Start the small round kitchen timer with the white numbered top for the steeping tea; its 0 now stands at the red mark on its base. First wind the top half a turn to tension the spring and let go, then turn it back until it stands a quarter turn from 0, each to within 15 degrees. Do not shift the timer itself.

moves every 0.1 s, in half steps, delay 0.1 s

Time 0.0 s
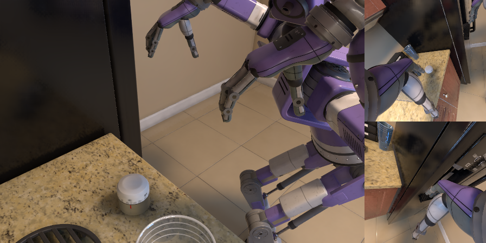C535 R494580442500600500400500503096t515488623i521606624m504606625r487607622e516552514 L533566354500600500600500497096t515512623i521394624m504394625r487393622e587581328

hold
L492500500
L479500500500498500500
L461502499500494500500
L442504498500488500500
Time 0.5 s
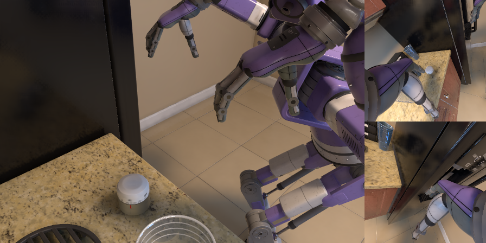C535 R494580442500600500400500503096t515488623i521606624m504606625r487607622e516552514 L529566354500600500600500498096t515512623i521394624m504394625r487393622e586580328

L430508497500480500500
L421510498500472500500
L417514499499464502500e446488505
Re502498501 L419520500499456502500e457482506
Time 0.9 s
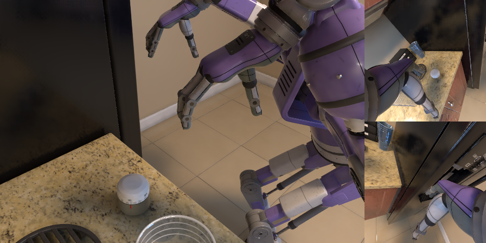C535 R494580442500600500400500503096t515488623i521606624m504606625r487607622e516552514 L514568353501600500599499515096t515512623i521394624m504394625r487393622e575578328

L421526498499450502500e457480511
L422530496498442501500
L424540497498436499500
L430548499500434500500e449478519
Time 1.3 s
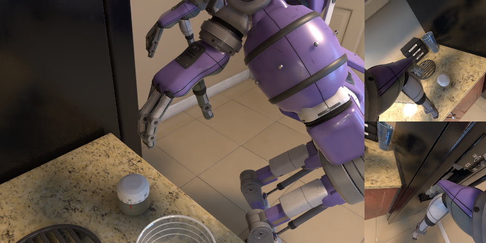C535 R494580442500600500400500503096t515488623i521606624m504606625r487607622e516552514 L496574353501600500585499552096t515512623i521394624m504394625r487393622e564575330

L435556500499428502500e454464522
L444560499499424502500e457456525
L452564499498424501500e456452531
L463560498498428501500e457456533
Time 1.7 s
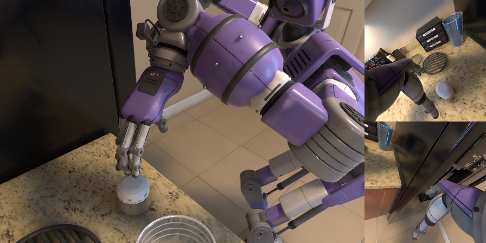C535 R494580442500600500400500503096t515488623i521606624m504606625r487607622e516552514 L483587353501600501545499590096t515512623i521394624m504394625r487393622e553567335

L476548497499440502500e462466531
L484536499499454502500e470476525
L491520502499474502500
L498510501500490500500
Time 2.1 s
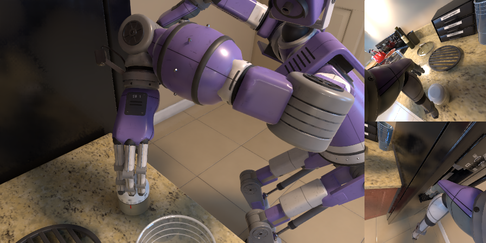C535 R494580442500600500400500503096t515488623i521606624m504606625r487607622e516552514 L478597352500600500505500600096t515512623i521394624m504394625r487393622e545560342

L500502500
hold
hold
hold
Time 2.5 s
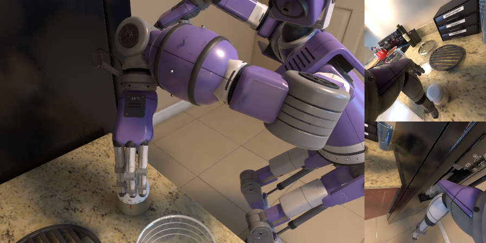C535 R494580442500600500400500503096t515488623i521606624m504606625r487607622e516552514 L477597352500600500503500600096t515512623i521394624m504394625r487393622e544560343

Li501500500r500508501
Li502500500m501500500r500538496
Lm502500500r502563471
Li502500500r502554450
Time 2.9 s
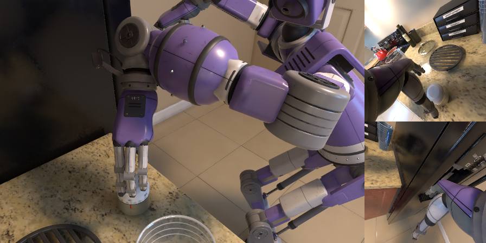C535 R494580442500600500400500503096t515488623i521606624m504606625r487607622e516552514 L477597352500600500503500600096t515512623i522395624m504394625r487418621e544560343

Lr503529453
Lr501505472
hold
Lr500499495
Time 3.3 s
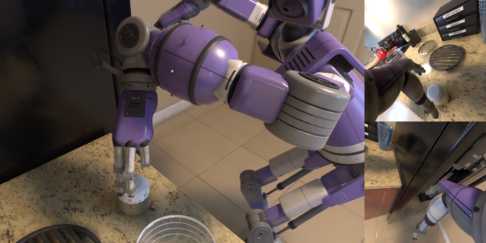C535 R494580442500600500400500503096t515488623i521606624m504606625r487607622e516552514 L477597352500600500503500600096t515512623i524395624m506394625r490460569e544560343

L500508500t500495501i500508501m500505500r500500498
L499520502t500490501e502496501
L499536502t500492501i500507501m500505500e504492501
L498546501t500495500m500505500e502496501
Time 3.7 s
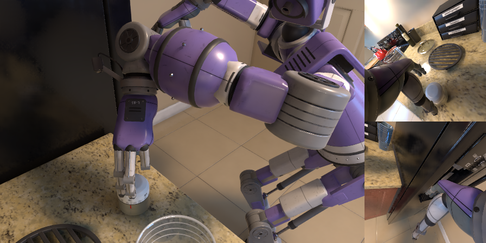C535 R494580442500600500400500503096t515488623i521606624m504606625r487607622e516552514 L477600353500600500503500600090t515505624i524402625m506398625r490460566e544559343

L498546499i500501500m500505500e500500500
L500536500t500494501i500503500m500502500e500500500
L502524501t499500500i500500499m500502500e502496501
L502514501t500501500e501492502
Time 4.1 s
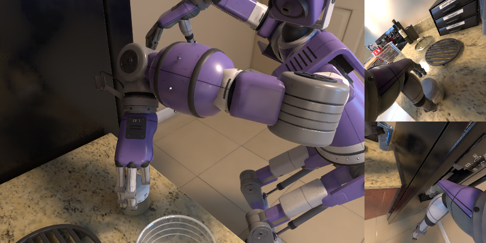C535 R494580442500600500400500503096t515488623i521606624m504606625r487607622e516552514 L477609353500600500503500600082t515500625i524405626m506403625r490460566e545559343

L500508500i500499500
hold
hold
hold
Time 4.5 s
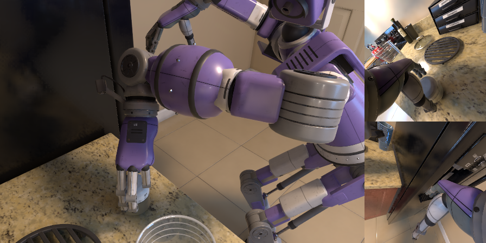C535 R494580442500600500400500503096t515488623i521606624m504606625r487607622e516552514 L477611353500600500503500600084t515502624i524404625m506404625r490460566e545558343

Lt500494500i500506500m500506500
Lt500489500i500511500m500511500
Lt500488500i500511500m501512500
Lt500489500i500511500m501512500
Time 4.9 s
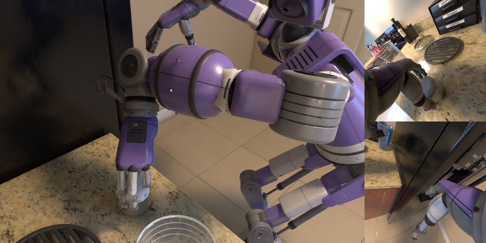C535 R494580442500600500400500503096t515488623i521606624m504606625r487607622e516552514 L477611353500600500503500600068t515495624i524412626m506411625r490460566e545558343

Lt500489500i500511500m500512500
Lt500497500i500501500m500501500
L500502500t501479497i499508499m499507498r500500498
L500506500t503461491i498516497m499515495r500500497
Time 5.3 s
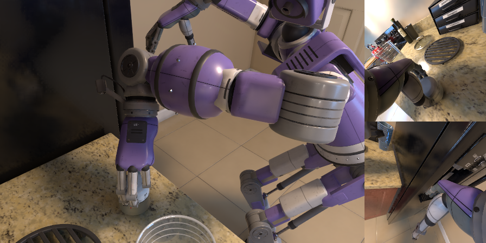C535 R494580442500600500400500503096t515488623i521606624m504606625r487607622e516552514 L477611353500600500503500600058t515491625i524418626m506418626r490460566e545558343

L500508500t504454486i498522496m499520494
L501510498t504456487r500500497
L501510498t505453485i498526495m500524494r500500497
hold
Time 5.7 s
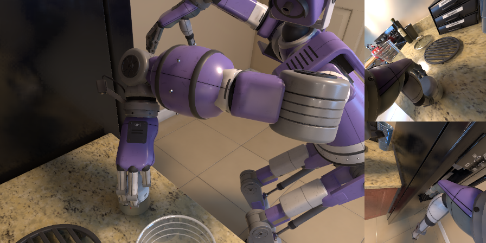C535 R494580442500600500400500503096t515488623i521606624m504606625r487607622e516552514 L477611353500600500503500600054t515487624i524418625m505419625r490460562e545558343

Lm500524493r500500497
hold
Lt504456486i497524495m500521494r500499497
Lt504458488i498523496
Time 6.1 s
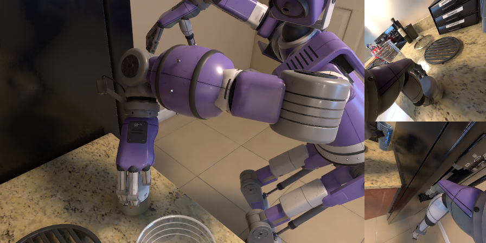C535 R494580442500600500400500503096t515488623i521606624m504606625r487607622e516552514 L477611353500600500503500600054t515488624i524419625m505419625r490460559e545558343

Lt504460489i498522497m501520495r500499498
L501512498498510499500t504461489i498521496m501519495r500499498
L501516498498530499500r500499499
L499516498501558498500t504462490i497520497r500498499
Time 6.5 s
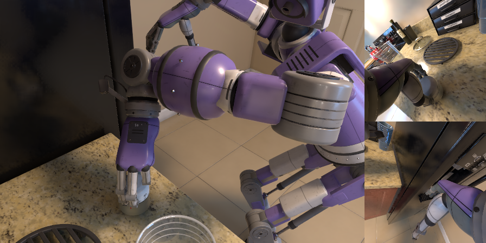C535 R494580442500600500400500503096t515488623i521606624m504606625r487607622e516552514 L477611353499600500509501600054t515488624i524419625m506419625r490458556e545558342

L499518496501582498500t504460489
L501518496501596498500t504458488i498522496m500520495
L501518498501600498500
L499518498501602498500
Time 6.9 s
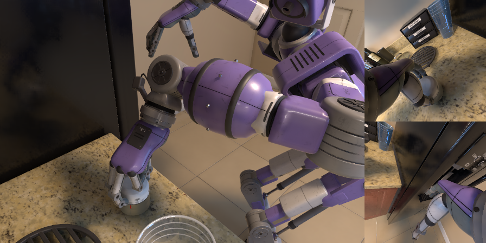C535 R495580442500600500400500503096t515488623i521606624m504606625r487607622e516552514 L477611353500600500566500575054t515488624i524419625m506420625r490457556e557565334

L501520498499602498500
L501520498500602500500
L501520498501600498500
L501520498501600498500
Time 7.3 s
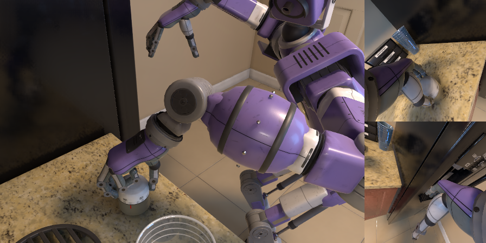C535 R495580442500600500400500503096t515488623i521606624m504606625r487607622e516552514 L477611353500600500600500509054t514488624i524419625m506419625r490457556e569578329

L501522498501600498500
L501522498501600498500
L501522498501602498500t504459489i498521497
L501522498501602498500
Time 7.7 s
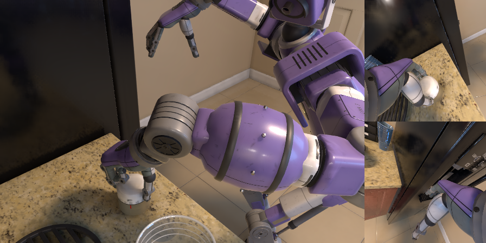C535 R495580442500600500400500503096t515488623i521606624m504606625r487607622e516552514 L477611353500600500579500439054t514488624i525419625m506419625r490457556e567576330

L501522498499602498500
L501522498499600498500
L501520498501582498500
L501520498501556498500t505460489m499519495
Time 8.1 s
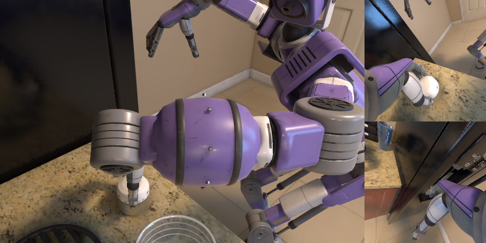C535 R495580442500600500400500503096t515488623i521606624m504606625r487607622e516552514 L477611353499600500517500401054t513488624i525419625m506419625r490457556e551567337

L501520498499532498500
hold
L501520498499504498500
hold
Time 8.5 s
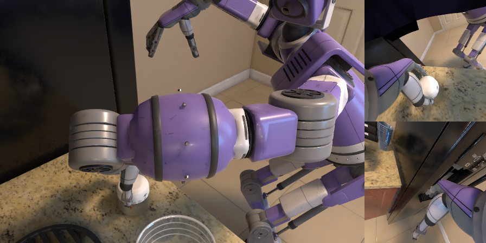C535 R495580442500600500400500503096t515488623i521606624m504606625r487607622e516552514 L477611353499600500497500400054t513488624i525419625m505420625r490457556e543565341

hold
L501514496t504465492i498517497m500516496
L501510496t501485499i499507500m500507499
L501506498t500501500i500500501m500500501
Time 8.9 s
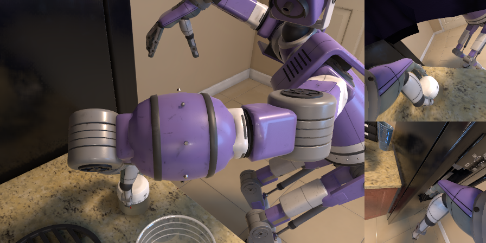C535 R494580442500600500400500503096t515488623i521606624m504606625r487607622e516552514 L477611353499600500496500400054t513488624i525419625m505420625r490457556e543565341

L501504498t500501500i500499500m500499500
L501502496t500501500i500499500m500499500
Lt500502500i500498500m500498500
L499498498t501504500i500496500m500496500
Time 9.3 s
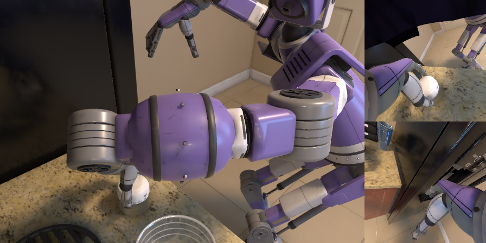C535 R494580442500600500400500503096t515488623i521606624m504606625r487607622e516552514 L477611353500600500496500400059t513491624i525417626m505417625r490457556e543565341

Lt501509500i499490500m501490500r500502504
L499494502t502512500i499487500m501485500r500501505
L501492502t501514500i499488500m501483500r500501505
Lt501511500i500490499r500501506
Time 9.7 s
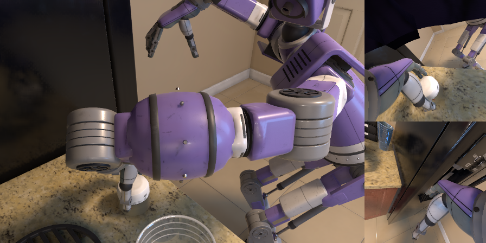C535 R494580442500600500400500503096t515488623i521606624m504606625r487607622e516552514 L477610353500600500496500400082t514501624i524404626m506404625r490458560e542565342

L500498500i500495500m500496500
Lt501501500r500501504
Lr500501502
hold
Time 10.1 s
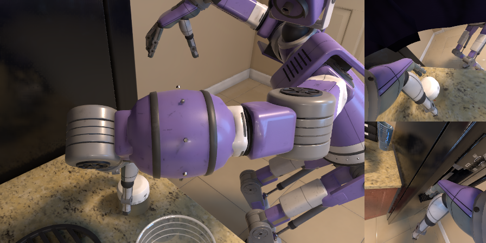C535 R494580442500600500400500503096t515488623i521606624m504606625r487607622e516552514 L477610353500600500496500400096t515509624i524397625m506397625r490459565e543565342

hold
Lt500494500i500505500m500505500
Lt500489500i500511500m500511500
Lt500488500i500511500m500511500
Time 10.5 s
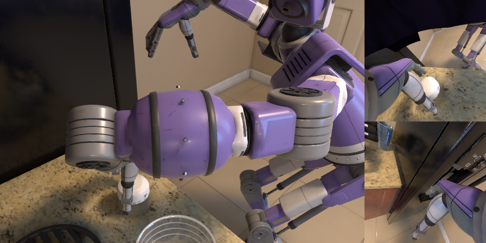C535 R494580442500600500400500503096t515488623i521606624m504606625r487607622e516552514 L477610353500600500496500400090t515505625i524401626m506400625r490460566e542565342

Lt500489500i500510500m500512500
Lt500488500i500511500m500512500
Lt500487500i500511500m500512500
Lt500489500i500511500m500512500
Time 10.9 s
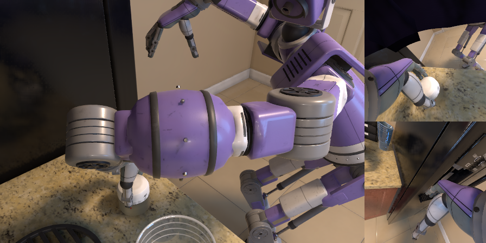C535 R494580442500600500400500503096t515488623i521606624m504606625r487607622e516552514 L477610353500600500496500400060t515491625i524416626m506416626r490460566e542565342

Lt500493500i499502500m500503499
L500504500t501474496i499510499m500510497r500500498
L500508500t503457488i498518497m500518494r500500497
L500510500t504453485i498521496m500520494
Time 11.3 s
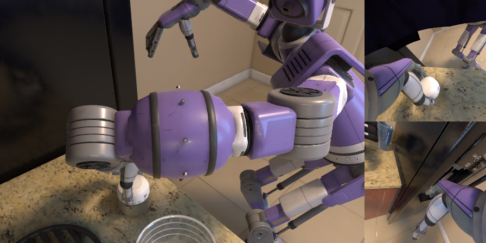C535 R494580442500600500400500503096t515488623i521606624m504606625r487607622e516552514 L477610353500600500496500400055t515489625i524418626m506419625r490460565e543565342

L500510500t505452484i498524495m500523493r500500497
Lr500500497
hold
Lr500500497
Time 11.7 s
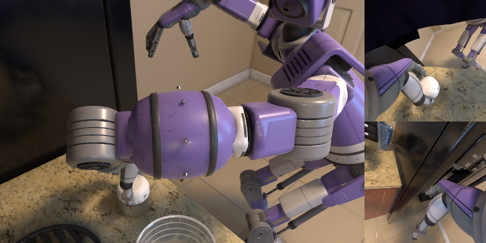C535 R494580442500600500400500503096t515488623i521606624m504606625r487607622e516552514 L477610353500600500496500400054t515488625i525419625m506419625r490460561e543565342

Lt504455486i497522496m499522494
Lt504458487i497521496m499520494r500499497
L500510500t504460489i497519497m499519496
Lt504461490m500518496r500499498
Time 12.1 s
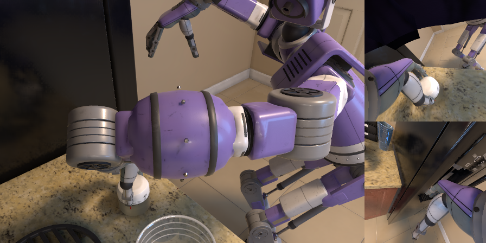C535 R494580442500600500400500503096t515488623i521606624m504606625r487607622e516552514 L477610353500600500496500400054t515488624i524419625m505419625r490459558e543565342

L500512500500490500500t504462490i498518497r500499499
L500514500500474500500t504463490r500499499
L500516500501452498500m500517496r500498499
L501516498501430498500t504461490m500518496
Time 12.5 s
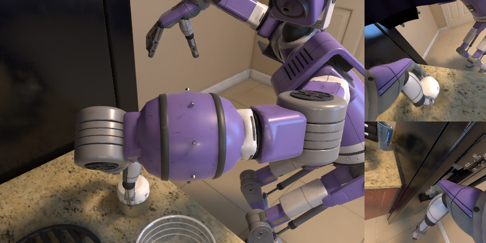C535 R495580442500600500400500503096t515488623i521606624m504606625r487607622e516552514 L477610353499600500509500400054t515489624i524419625m506420625r490458556e545565340

L501516498500416500500t504457488i498519497m500519495
L501518498500414500500t504456487i498520497
L501518498501414498500
L501518498502414499500
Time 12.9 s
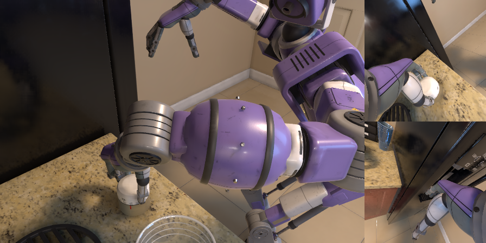C535 R495580442500600500400500503096t515488623i521606624m504606625r487607622e516552514 L477610353500600499564500424054t515488624i524419625m505420625r490457556e561570332

L500520500502412501500
L500520500501412498500
L500520500501426498500
L500520500500446500500
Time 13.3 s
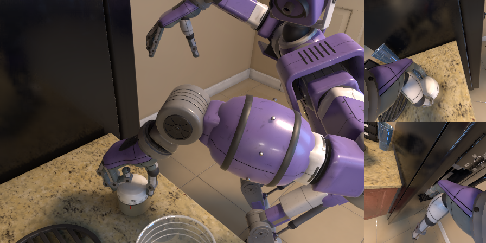C535 R495580442500600500400500503096t515488623i521606624m504606625r487607622e516552514 L477610353500600500598500478054t514488624i524419625m505420625r490457556e570577329

L500520500501468498500
L500520500501486498500t505458488m500520495
hold
hold
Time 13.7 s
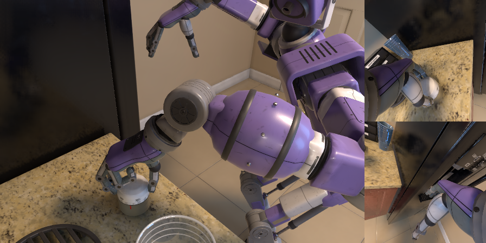C535 R495580442500600500400500503096t515488623i521606624m504606625r487607622e516552514 L477610353499600499600501498054t513488624i524419625m505420625r490457556e571578329

L498516499t504467493i499515498m500515497
L501512498t501489499i500505500m500505499
L500508500t500501500i500499500m500499500
L500506500t500501500i500499500m500499500
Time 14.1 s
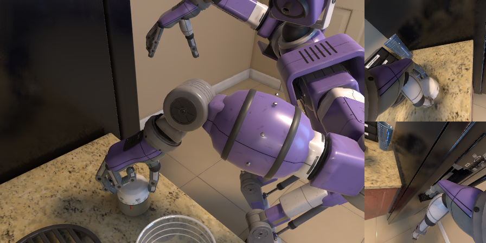C535 R494580442500600500400500503096t515488623i521606624m504606625r487607622e516552514 L477610353499600499600501498055t513489624i524419625m505419625r490457556e571578329

L500504500t500501500i500498500m500498500
L500500500t500501500i500498500m500498500
L500496500t500505500i499494500m500495500r500501502
L500492500t501510500i499490500m501490500r500501505
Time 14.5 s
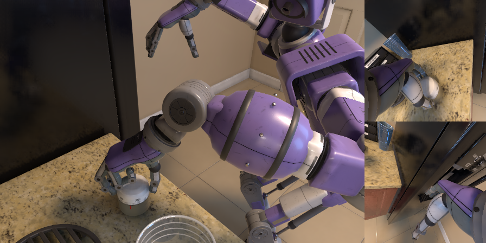C535 R494580442500600500400500503096t515488623i521606624m504606625r487607622e516552514 L477611353500600500600500498060t513492624i524416625m505416625r490457556e571578329

L500480500t502513500i500486500m501485500r500501505
L502462501t502514500i500484499m501483500r500501505
L506436502t501513499i500487499m500486500r500501505
L513420504m500492500r500501504
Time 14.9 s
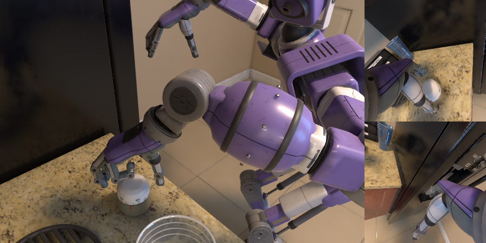C535 R494580442500600500400500503096t515488623i521606624m504606625r487607622e516552514 L477604353500600499600500498094t515507624i524399625m506399625r490458562e570576329

L534420514t500503499r500501503
L556430522r500501502
L569446526
L575460528
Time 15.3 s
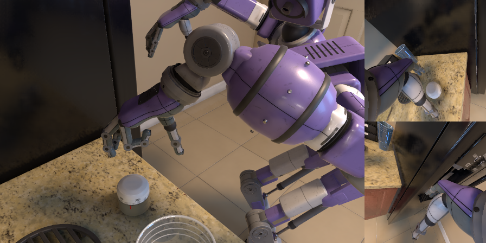C535 R494580442500600500400500503096t515488623i521606624m504606625r487607622e516552514 L486588356499600499600501498096t515512623i524394624m506394625r490460566e571573329

L560474523
L537486515
L519494507
hold
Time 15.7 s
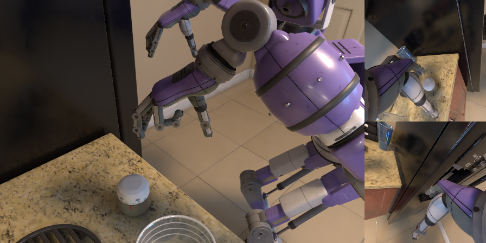C535 R494580442500600500400500503096t515488623i521606624m504606625r487607622e516552514 L497583360499600499600501498096t515512623i524394624m506394625r490460566e574578328

hold
hold
hold
hold
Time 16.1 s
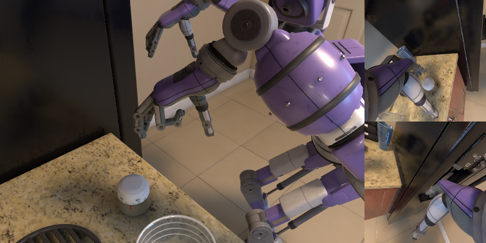C535 R494580442500600500400500503096t515488623i521606624m504606625r487607622e516552514 L498583360500600500600500498096t515512623i524394624m506394625r490460566e574578328

hold
hold
hold
hold
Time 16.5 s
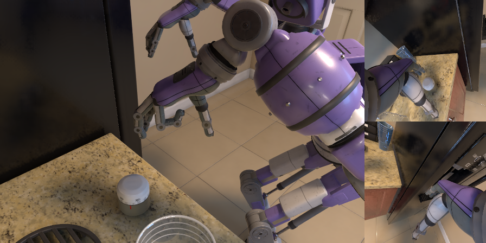C535 R494580442500600500400500503096t515488623i521606624m504606625r487607622e516552514 L498583360500600500600500498096t515512623i524394624m506394625r490460566e574577328

hold
hold
hold
hold
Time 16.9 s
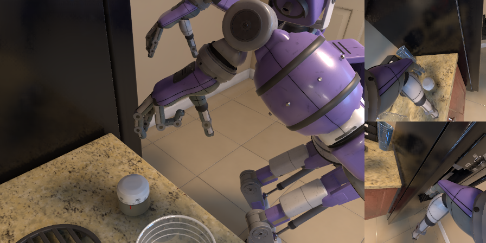C535 R494580442500600500400500503096t515488623i521606624m504606625r487607622e516552514 L498583360500600500600500498096t515512623i524394624m506394625r490460566e574577328

hold
hold
hold
hold
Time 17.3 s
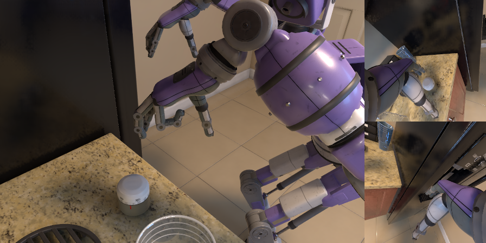C535 R494580442500600500400500503096t515488623i521606624m504606625r487607622e516552514 L498583360500600500600500498096t515512623i524394624m506394625r490460566e574577328

hold
hold
hold
hold
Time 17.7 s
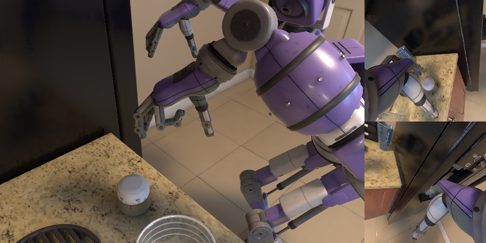C535 R494580442500600500400500503096t515488623i521606624m504606625r487607622e516552514 L498583360500600500600500498096t515512623i524394624m506394625r490460566e574577328

hold
hold
hold
hold
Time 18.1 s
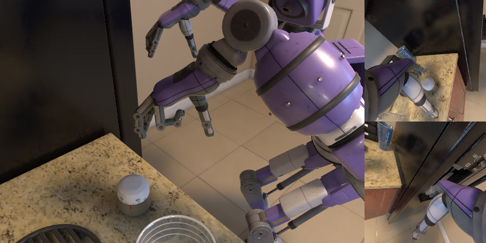C535 R494580442500600500400500503096t515488623i521606624m504606625r487607622e516552514 L498583360500600500600500498096t515512623i524394624m506394625r490460566e574577328

hold
hold
hold
hold
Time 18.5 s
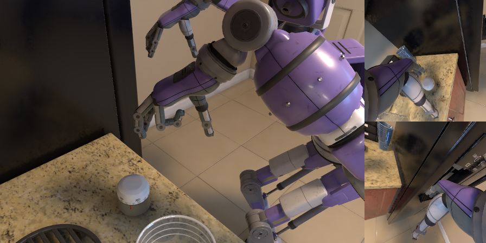C535 R494580442500600500400500503096t515488623i521606624m504606625r487607622e516552514 L498583360500600500600500498096t515512623i524394624m506394625r490460566e574577328

hold
hold
hold
hold
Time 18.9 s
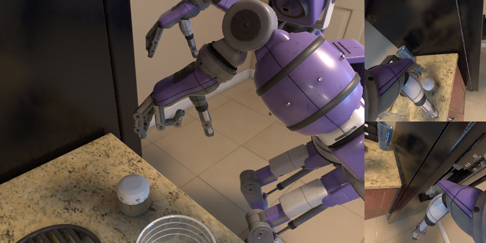C535 R494580442500600500400500503096t515488623i521606624m504606625r487607622e516552514 L498583360500600500600500498096t515512623i524394624m506394625r490460566e574577328

hold
hold
hold
hold
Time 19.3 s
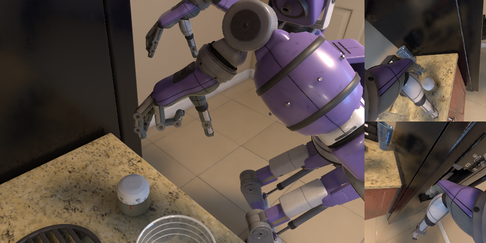C535 R494580442500600500400500503096t515488623i521606624m504606625r487607622e516552514 L498583360500600500600500498096t515512623i524394624m506394625r490460566e574577328

hold
hold
hold
hold
